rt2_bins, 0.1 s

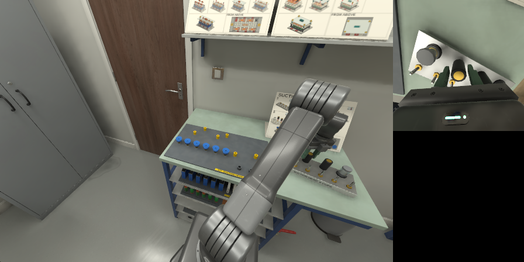R 602 -339 951, 0 0 -100, 37 -93 0, 44. Base. Camera -87 29 1533, 73 28 -63, 36 -93 0

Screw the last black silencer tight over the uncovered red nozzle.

0 128 128 128 128 128 171 153 128 128 128
